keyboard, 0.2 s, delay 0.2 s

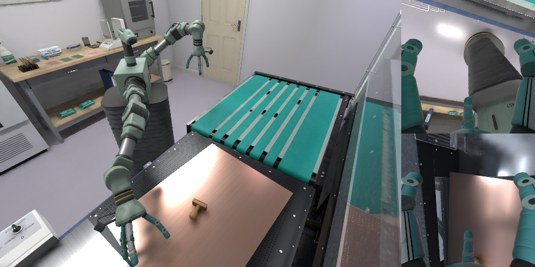R -186 639 216, 41 55 -73, -4 81 59, 142, tips 0 -82 147, 71 41 147, -71 41 147. L -22 482 1267, 0 100 0, 15 0 -99, 142, tips 0 82 147, 71 -41 147, -71 -41 147. Camera 717, -1 64 77, 100 1 0

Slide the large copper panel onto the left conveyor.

R> d1 f5 w3 x1
